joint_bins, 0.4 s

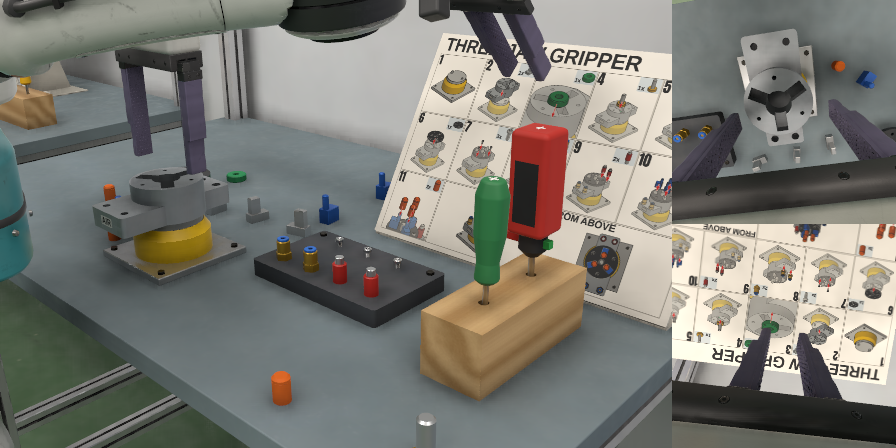R joints 98 36 -87 79 73 -62 33, 707 -171 250, 66 17 -73, -25 97 0, 35. L joints 90 32 -81 123 95 -98 106, 337 91 139, 0 0 -100, -25 97 0, 115. Torso joints 380. Base. Camera 53 -853 414, 46 81 -37, 86 -50 -3

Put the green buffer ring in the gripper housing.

128 128 128 128 128 128 128 70 126 162 133 112 126 123 78 149 128 128 128 128
